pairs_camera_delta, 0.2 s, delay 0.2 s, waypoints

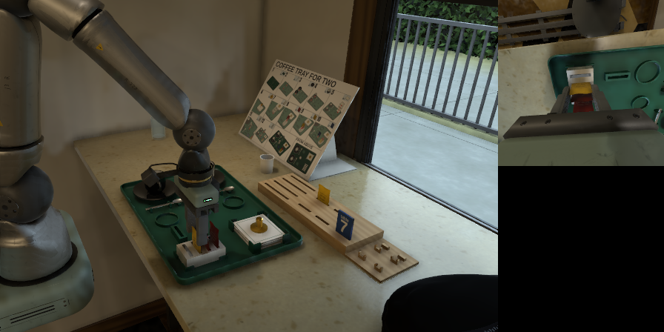R -107 136 862, -3 90 44, -50 -39 77, 41. Base. Camera 566, 3 -90 -43

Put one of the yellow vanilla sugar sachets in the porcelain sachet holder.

position x=+0 y=+2 z=+1 rotation rx=-0.3 ry=+0.1 rz=-0.3 grip=+11 | base forward=+0 left=-1 turn_left=+0.0
